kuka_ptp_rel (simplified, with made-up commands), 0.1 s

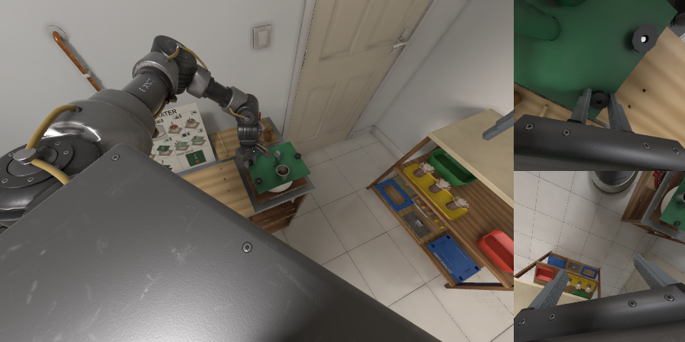R joints 130 25 -129 84 -75 38 142, 576 -291 537, 0 0 -100, 0 100 0, 110. L joints 81 36 -123 94 -52 -10 -139, 477 303 126, 0 0 -100, -96 28 0, 29. Torso joints 917. Base. Head 32 59. Camera 107 36 817, 43 27 -86, 53 -85 0

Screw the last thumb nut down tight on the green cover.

R: PTP_REL {A1 0.02, A2 0.01, A3 0.02, A4 0.05, A5 0.00, A6 -0.02, A7 0.04}
L: PTP_REL {A1 0.33, A2 0.02, A3 -0.45, A4 0.22, A5 0.30, A6 0.14, A7 -2.97}
L: GRIP(17.7)
